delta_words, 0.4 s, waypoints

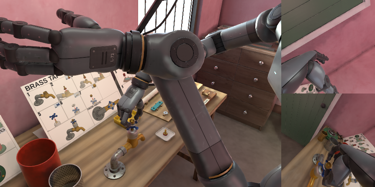R -30 549 639, 1 100 0, -70 1 -71, 15, tips 17 25 108, 26 68 109, 6 44 74, -13 40 66. L -157 96 334, -86 -17 49, 49 2 87, 96, tips 17 13 122, 29 -106 123, 6 -107 125, -18 -107 121. Base. Camera 721, 0 55 84, 100 0 0

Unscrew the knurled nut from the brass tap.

R right 0 cw 51 close 2t500503500i500498500m500500501r500500501 L near 1 tipaway 0 B500500500
